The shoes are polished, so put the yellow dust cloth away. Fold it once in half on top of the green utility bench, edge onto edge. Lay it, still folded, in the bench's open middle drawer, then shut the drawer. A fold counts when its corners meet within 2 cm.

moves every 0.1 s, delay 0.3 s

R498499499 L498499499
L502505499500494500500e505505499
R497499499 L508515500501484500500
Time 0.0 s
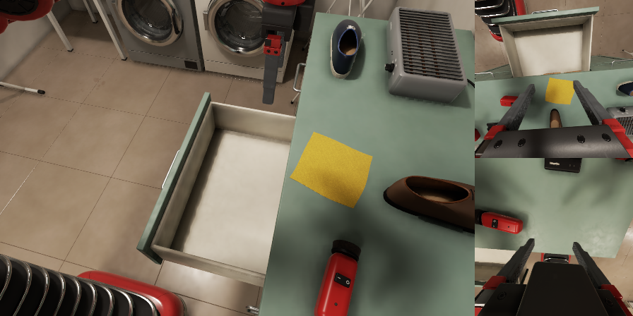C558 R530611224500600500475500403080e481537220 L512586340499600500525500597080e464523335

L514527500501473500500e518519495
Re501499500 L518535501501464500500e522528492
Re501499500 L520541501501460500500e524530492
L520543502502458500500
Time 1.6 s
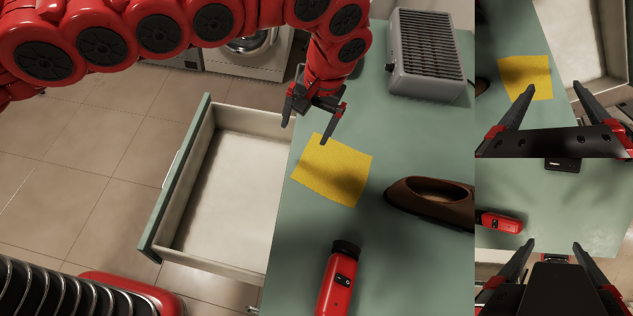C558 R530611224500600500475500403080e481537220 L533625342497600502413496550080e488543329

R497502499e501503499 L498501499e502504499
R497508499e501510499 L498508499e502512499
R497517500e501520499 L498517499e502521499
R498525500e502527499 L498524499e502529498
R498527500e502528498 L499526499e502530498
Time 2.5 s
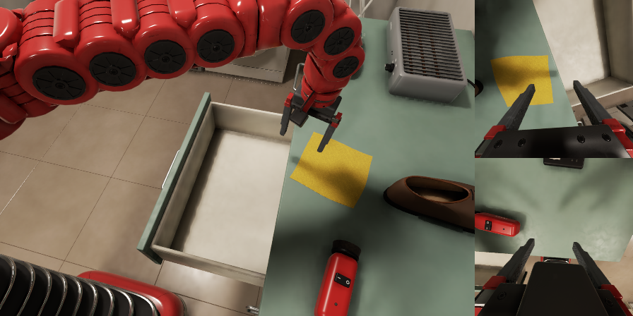C558 R530619224500600500475500403080e481545220 L533633342497600502413496549080e488551328

hold
hold
hold
L498511500
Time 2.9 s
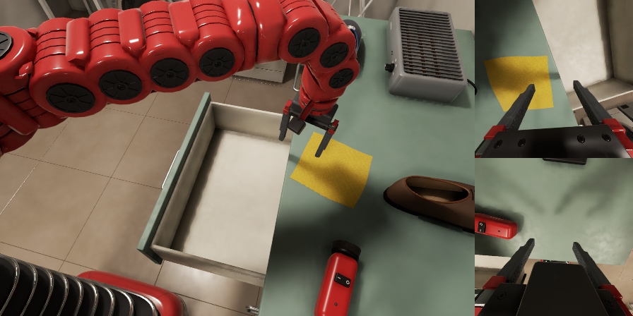C558 R530623224500600500475500403080e481549220 L533637343497600502413496549080e488555329

L497522501
L496531501500501500500
L496530501
L497524500
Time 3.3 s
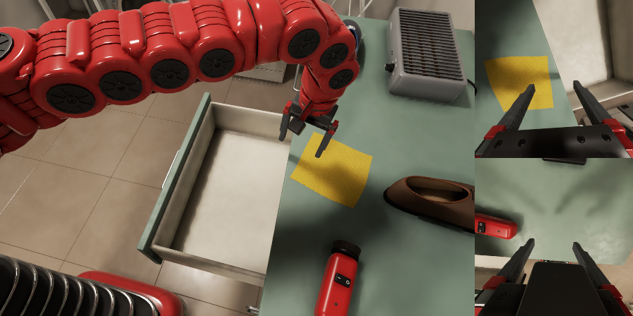C558 R530623224500600500475500403080e481550220 L533638343497600502413496549080e488556328

L498517500501500499500
L498509500
hold
hold
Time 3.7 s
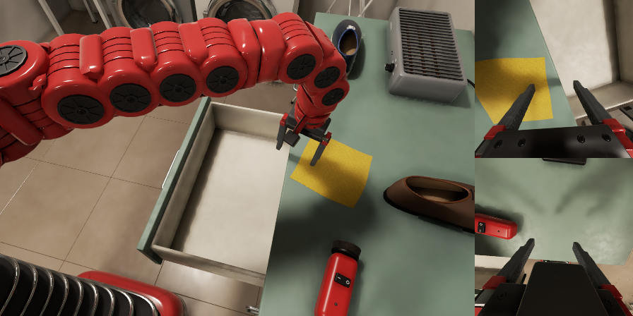C558 R530624224500600500475500403080e481550220 L532649343496600501414496550080e489563328

hold
L489504493501494502500
L479503487501489502500
L472502482501485503500
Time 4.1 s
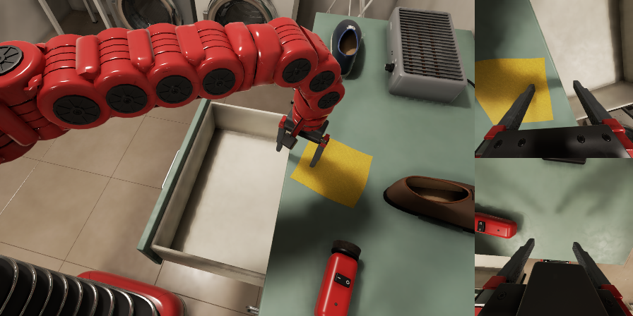C558 R530623224500600500475500403080e481550220 L532650343499600501414498550080e488564329

L469502482501486503500e475507497
R498499499 L477503486500490502500
R498499500 L485503491
hold
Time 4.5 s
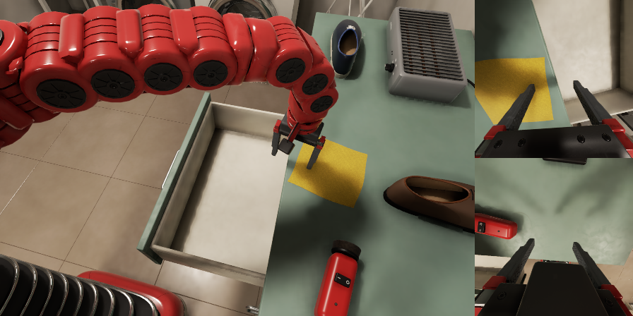C558 R530624224500600500475500403080e481550220 L528650340499600501409499541080e486558328

hold
R499499499 L496502498
hold
L496502499
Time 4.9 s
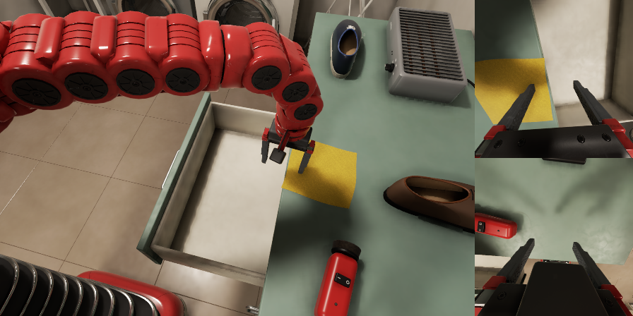C558 R530623224500600500475500403080e481550220 L523650337500600501406499533080e478562328

R498499499
Re501500500 L496503499501501503500e504510497
Re501500500 Le502517497
Le500523495
R498499500 L496503499e501526495
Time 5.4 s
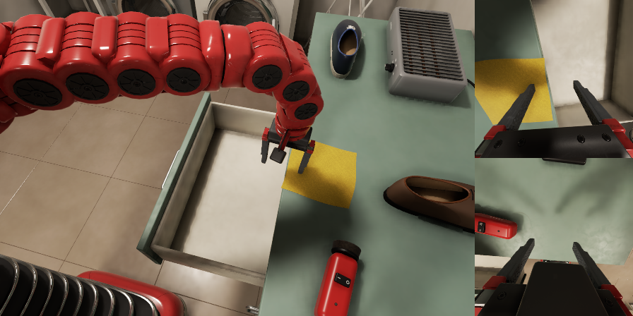C558 R530623224500600500475500403080e481550220 L523650337499600501406499533080e478562329

Le502525492
Le504525490
L497503499e504523487
Le506522486
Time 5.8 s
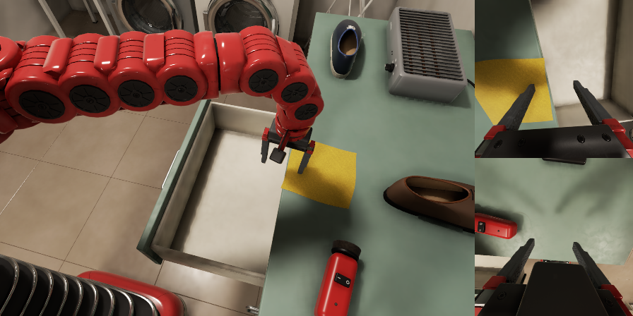C558 R530623224500600500475500403080e481550220 L523650337499600501406499534080e477568328

Le507520485
Le508519484
Le509518484
Le510517484
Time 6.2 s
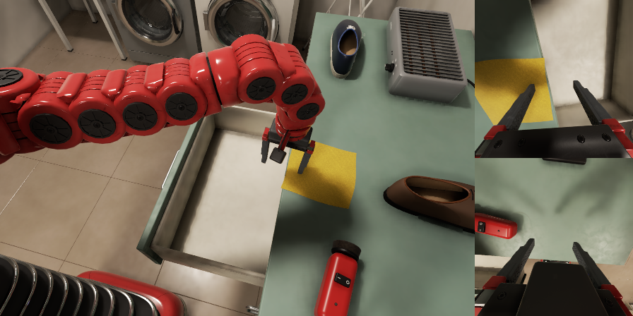C558 R530623224500600500475500403080e481550220 L523650337499600501406499534080e476576325

Le510515485
Le511514487
L489503494501497503500
L480503487501492503500e495510476
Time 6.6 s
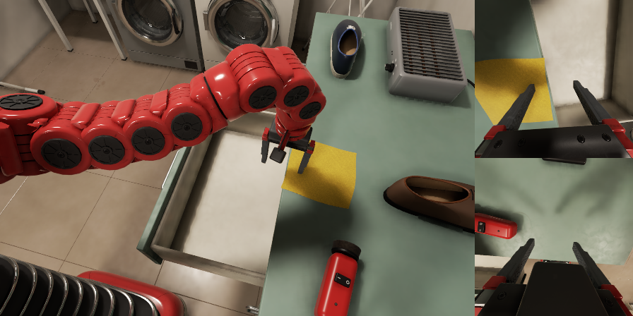C558 R530623224500600500475500403080e481549220 L523650337499600501406499534080e478582319

L476501485501491503500e491503478
L482498489e494496489
R498499499 L493495495499498498500e496500492
L499492499497500489500e493507485
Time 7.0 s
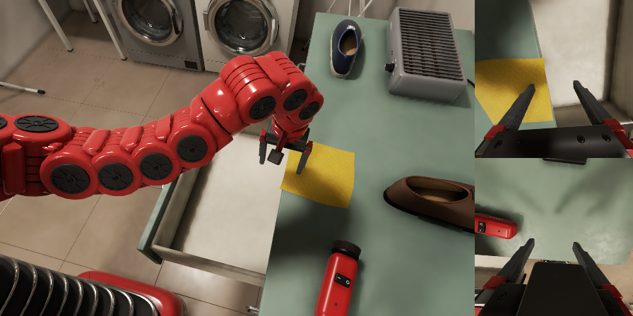C558 R530624224500600500475500403080e481550220 L521650336500600501405500530080e478587312

L502493501494500478500e485516478
R497498499e503500499 L503499502491500468500e474524479
Re501500497 L504505504489500460500e466536488
L506508506488499454500e457550497
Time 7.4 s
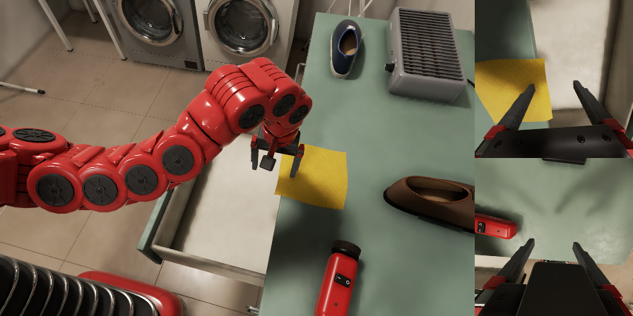C558 R530624224500600500475500403080e481549220 L518649333504600499403504525080e475588306

R498499500 L510506507488499451500e451556506
Re501501499 L512502506489499453500e451556511
L511499505490499457500e457552511
L507496504493498470500
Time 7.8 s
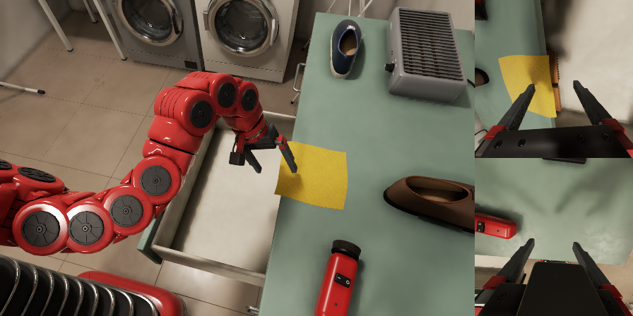C558 R530624224499600500475500403080e481549220 L520651334547587486415549521080e464599301

L503495502496499483500
hold
L499498500
R497499499
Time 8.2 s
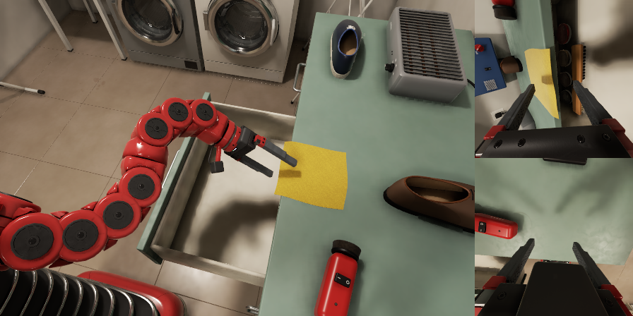C558 R530623224500600500475500403080e481550220 L524652336583552479450585513080e450617304

hold
hold
R498499499
hold
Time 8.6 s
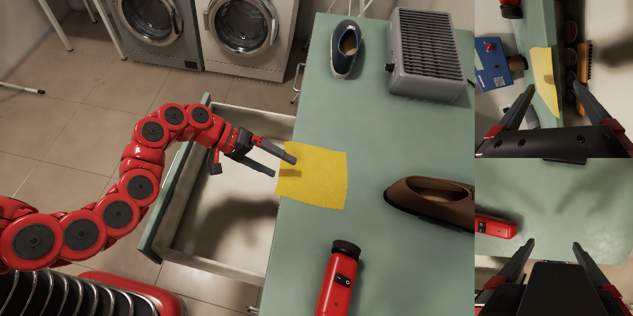C558 R530624224500600500475500403080e481550220 L525651336586547478454588512080e448618305

L499497499
L498497499
L498497499
hold
L499498499
hold
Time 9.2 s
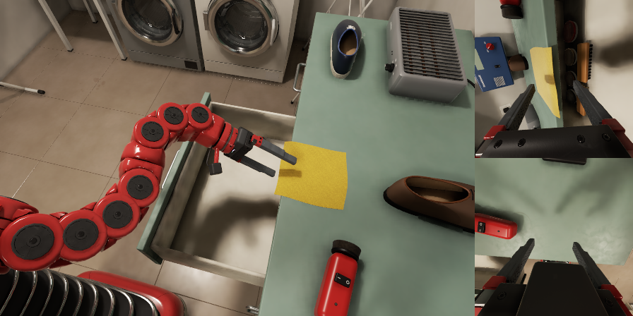C558 R530624224500600500475500403080e481550220 L525651336586547478455588512080e448618305

hold
L501497499500499500470
L502495498500499500460
L501495498500499500460
L499495499500500500460
L497496500500500500460
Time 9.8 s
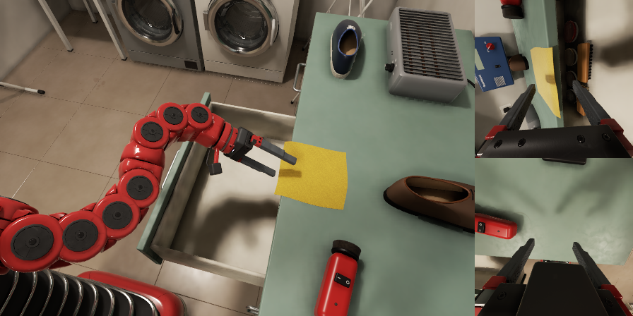C558 R530624224500600500475500403080e481550220 L525650336586547479454588512070e449618304

L496497500500500500466
hold
hold
hold
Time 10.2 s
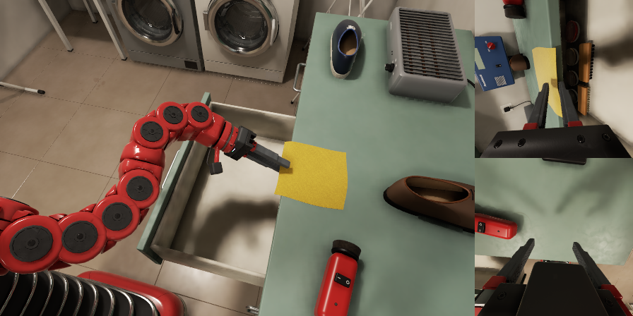C558 R530624224500600500475500403080e481550220 L525649335586547479454588511013e449617304

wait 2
L500498499502500508500
L501496499504500515500
L503494498506500520500
L503492499506500521500
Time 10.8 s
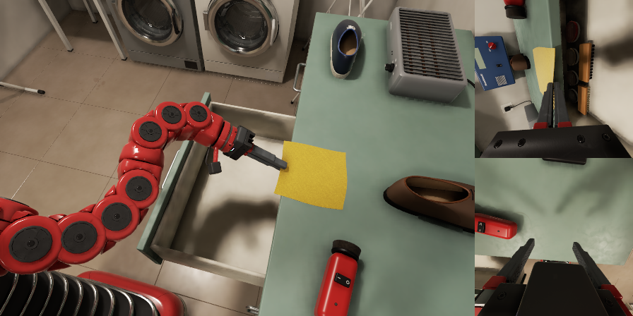C558 R530624224500600500475500403080e481550220 L525649335586547479455588511002e449617303

L503491499506500522500
L502491498505500522500
L503492499506499521500
L504492499506499521500e528473503
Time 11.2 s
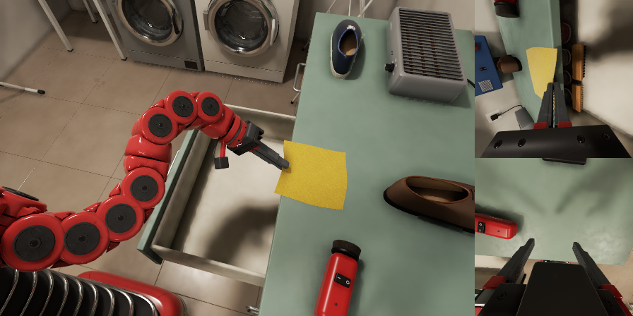C558 R530624224500600500475500403080e481550220 L525648335574564482438577516002e454611303

Re501500500 L505493497506500521500e529469503
Re501500500 L506492498506500521500e528465507
L506493498506500521500e525467512
L507491498506500521500e524468519
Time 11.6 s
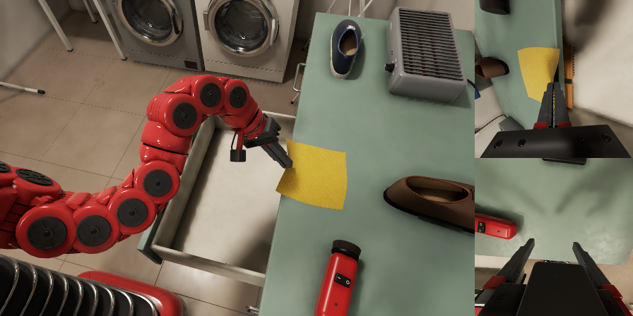C558 R530624224500600500475500403080e481550220 L527646335555583487420556520002e463603305

L509490498506500520500e523467527
L511490497505500519500e523463533
L515489496504500515500e524457536
L521487494502500510500e526455530
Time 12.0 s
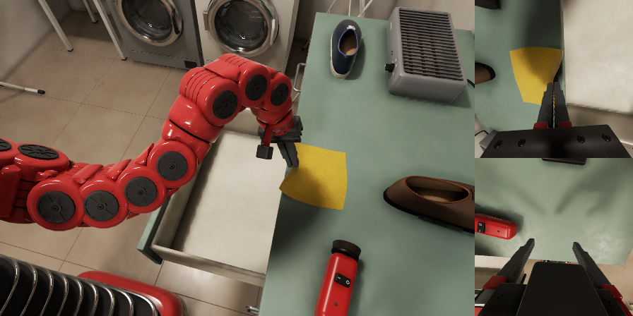C558 R530624224500600500475500403080e481550220 L530644334531595493408532523002e473591308

L527488491500499502500e522460521
L532492488498499495500e517471512
L534499486496499490500
L533506487496500487500
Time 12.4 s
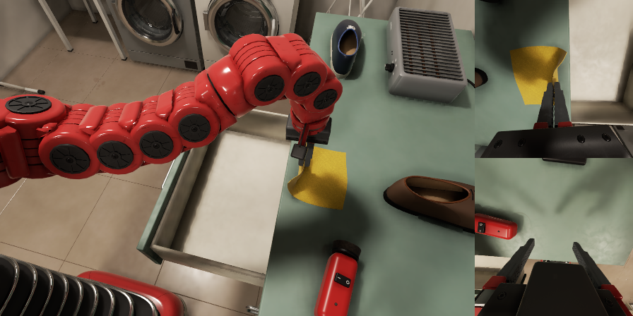C558 R530624224500600500475500403080e481550220 L536641333510599499404510525002e481577319

L530512489496500486500
L523516492497500488500
L515513494498500491500
hold
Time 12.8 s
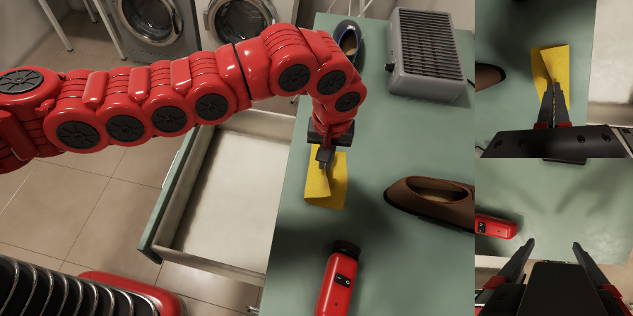C558 R530624224500600500475500403080e481550220 L548640330517598496404518523002e486570322

hold
hold
hold
L500498499500500500513
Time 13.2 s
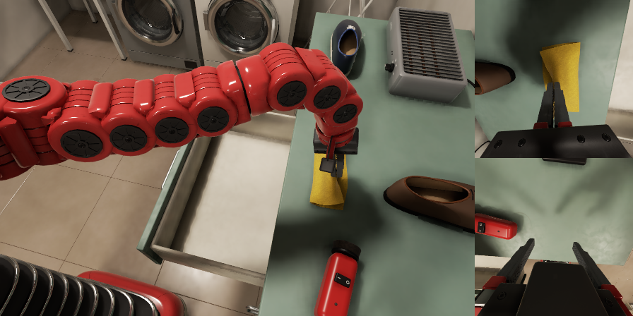C558 R530624224500600500475500403080e481550220 L554645328528596494407528523002e486576321

L501498498499500499523
L504498497498501497500
L507497496498501495500
L510495497
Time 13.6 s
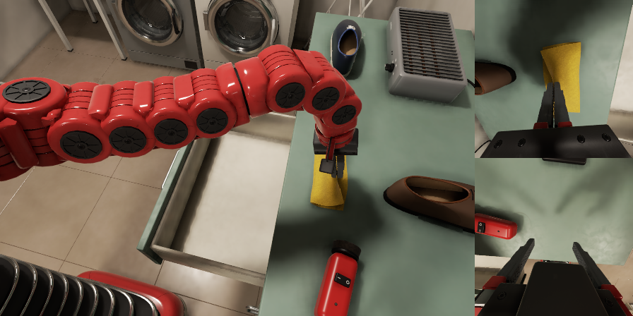C558 R530624224500600500475500403080e481550220 L554645328528596494407529523005e486576321

L510490497499498497514
L505482498500488501500e510485496
L498477497500477505510
L491480493499468508500
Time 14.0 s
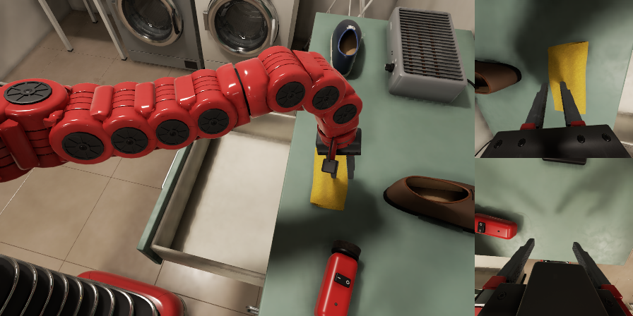C558 R530624224500600500475500403080e481550220 L558645327532594492409533523032e486577321

L486487489497463510508
L483495484495462511500
L483498482494461511509e514496481
L482500480494462511500e511486488
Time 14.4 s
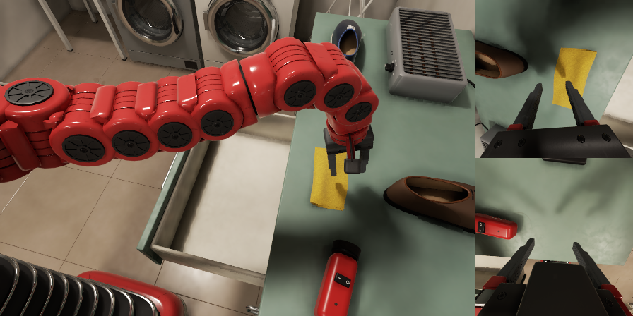C558 R530624224500600500475500403080e481550220 L557638326528596499404528496055e488573318

L482500480495462511508e510474494
L481500480495462511500e511468498
L480500480494462511507e512472499
L482499481494463510500e512479498
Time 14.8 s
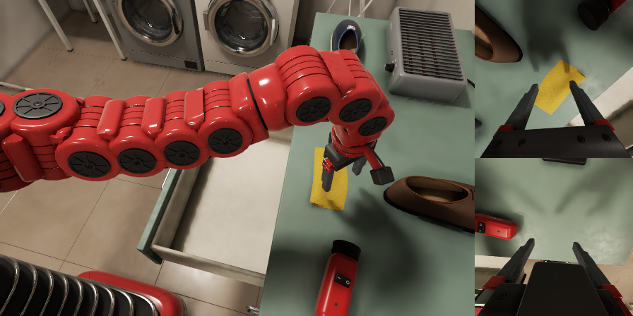C558 R530624224500600500475500403080e481550220 L552638319515599502414514451072e492573311

L484499482495467509500e512479497
L489498487497477506500e509482498
Le507487498
hold
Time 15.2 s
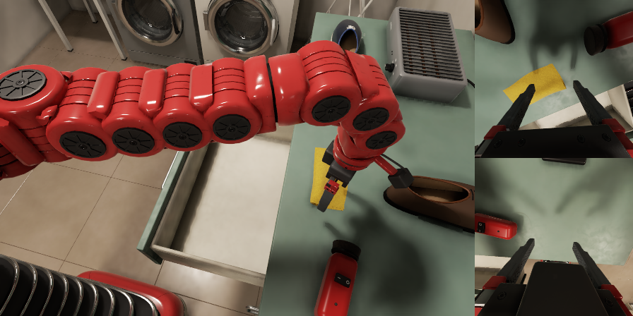C558 R530624224500600500475500403080e481550220 L546639313502600499444501417080e494564310

hold
hold
hold
hold
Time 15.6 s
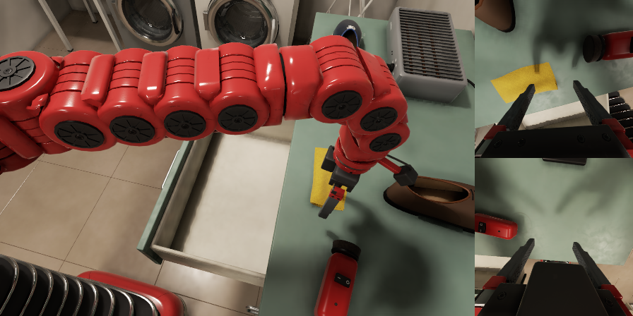C558 R530623224500600500475500403080e481549220 L544638310499600497457497410080e496559310

Le503498499
Le504489499
Le506483498
Le508479496
Le509477493
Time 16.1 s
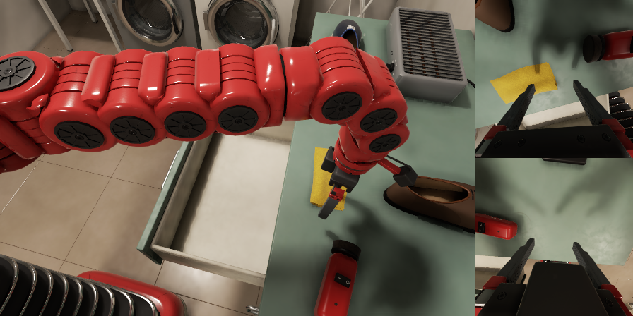C558 R530624224500600500475500403080e481549220 L544639310499600497456497410080e496559309

Le511477491
Le509487491
Le507488492
L497499499500500500500e506495494
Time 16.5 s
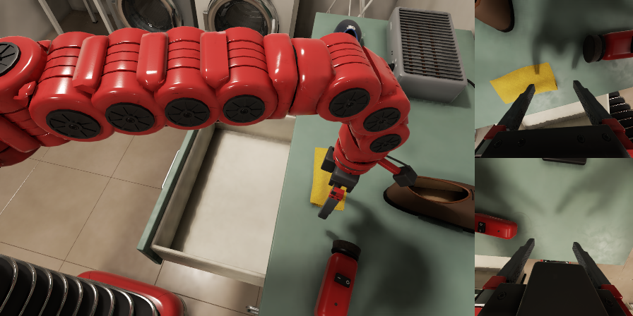C558 R530623224500600500475500403080e481548220 L545639310499600497456497410080e498552309

Le506496494
hold
Le505499494
hold
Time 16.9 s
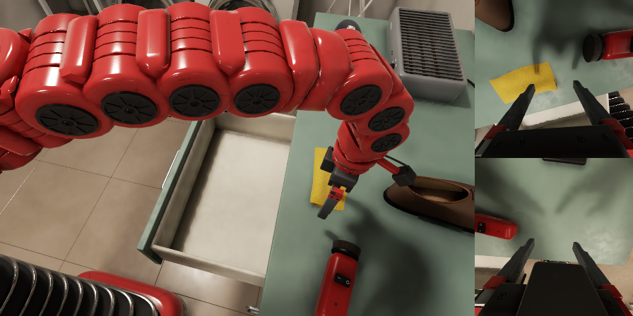C558 R530624224500600500475500403080e481549220 L544639310499600497457496410080e500547306

Le505500493
L498498499
hold
Le503505494
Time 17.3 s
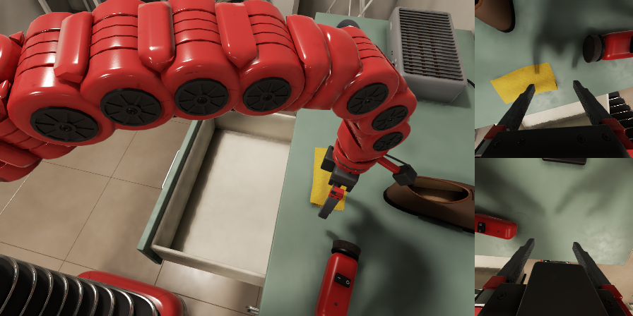C558 R530624224500600500475500403080e481549220 L544638310499600497457496410080e502544305

hold
L499499499
Le501506493
hold
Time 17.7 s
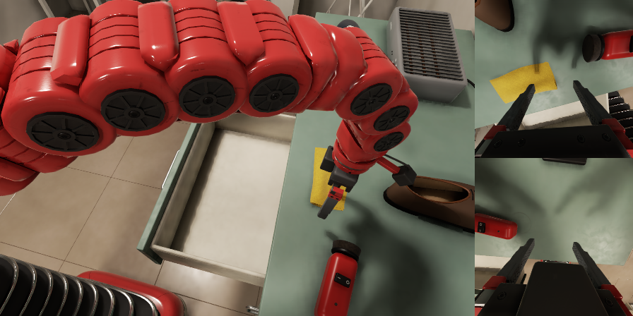C558 R530624224500600500475500403080e481549220 L544638310499600497456496410080e503543303

Le501510491
L498499499
Le500512491
Le499516489
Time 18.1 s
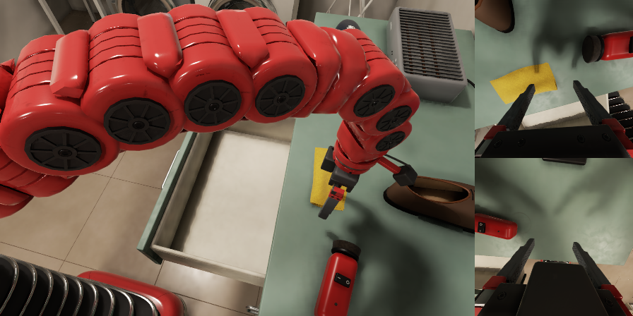C558 R530624224500600500475500403080e481549220 L544638310499600497456496410080e503544301

hold
L499498500e498517488
Le498521488
Le498523488
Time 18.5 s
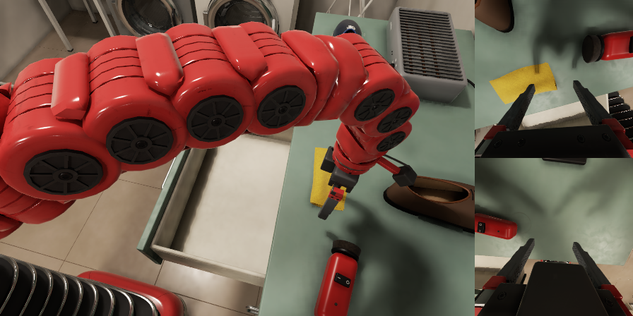C558 R530624224500600500475500403080e481549220 L544639310499600496456496410080e502546299

L498499500e498526490
Le498526494
L498499500
Le498528498
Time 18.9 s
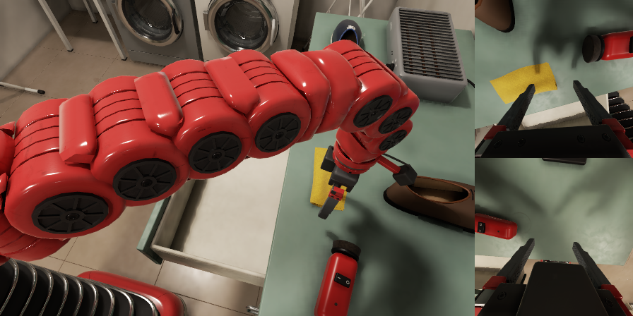C558 R530624224500600500475500403080e481549220 L544638310499600496457496410080e501551296

Le497528501
L498508497
L499518496500499500500
L498525495
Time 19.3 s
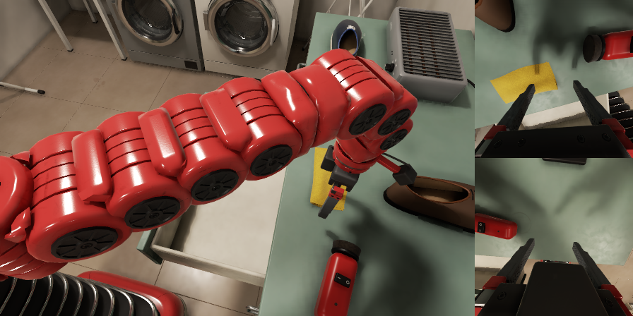C558 R530624224500600500475500403080e481549220 L545638311499600497457496410080e500558294

L500524496500498500500
L501519497
L499514499500500499500
L493508503500506499500
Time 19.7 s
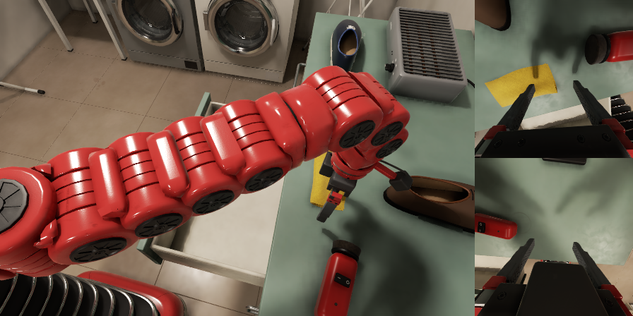C558 R530624224500600500475500403080e481549220 L544644310498600497457496410080e500566294

L487504509500514499500e491516503
L481502513500520500500e487521506
L479502516500523500500e486523510
L478502517500523501500e486522514
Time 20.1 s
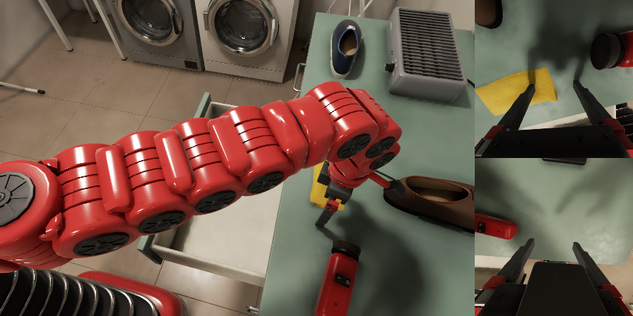C558 R530624224500600500475500403080e481549220 L545649310499600497456497410080e500568294

L478502518500523501500
L479501517499523501500
L479501518499523502500
L480501519499523502500
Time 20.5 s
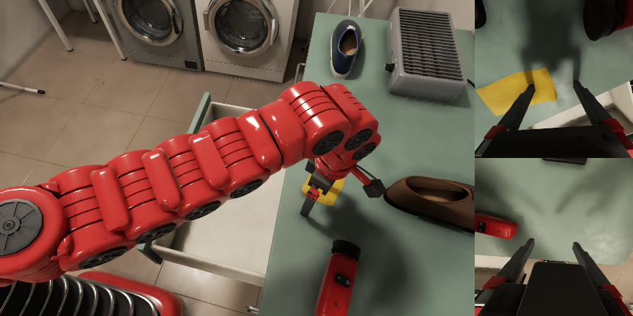C558 R530624224500600500475500403080e481549220 L539650315499600498435498424080e494576297

L480501519500522501500
L481502519501521499500
L484503517502519496500
L486505515503517492500
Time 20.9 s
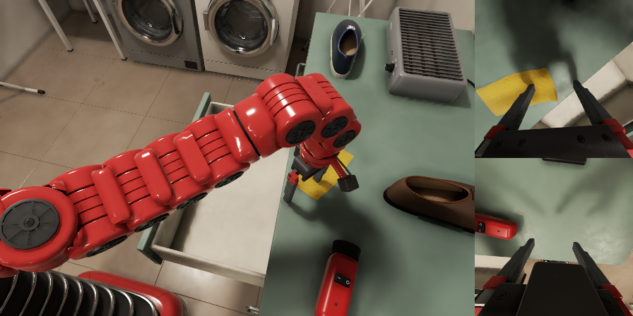C558 R530624224500600500475500403080e481549220 L533650321499600498416498445080e488582304

L488507513504515487500
L489507512504513484500
Re501500497 L490508510504512483500e447523529
Re502500497 L491508509503512482500e448520527
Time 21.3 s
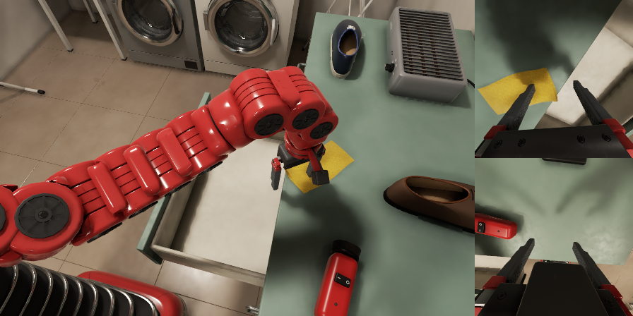C558 R530624224500600500475500403080e481549220 L528650327504600501406504467080e479588312

L491508509502512482500e449520524
L492508509501513482500
L492508509501512482500
L493508509500511481500
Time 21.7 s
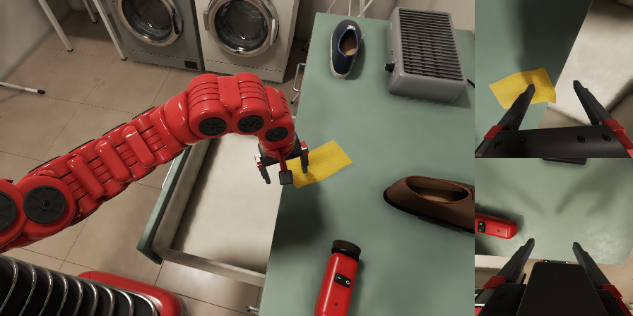C558 R530623224500600500475500403080e481549220 L525653331526597505405526483080e460597322

L494508509500509481500
L494508509500506480500
L494508509500503479500
L495508508499501478500
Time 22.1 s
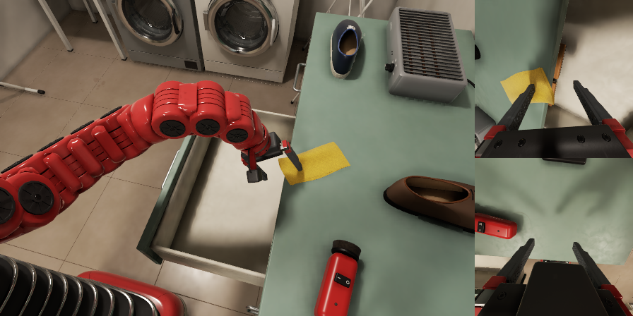C558 R530624224500600500475500403080e481549220 L524655334548588502412548497080e442605329

L495507507499500479500
L495503506500500485500
L496497504500499492500
L501488502501496492500
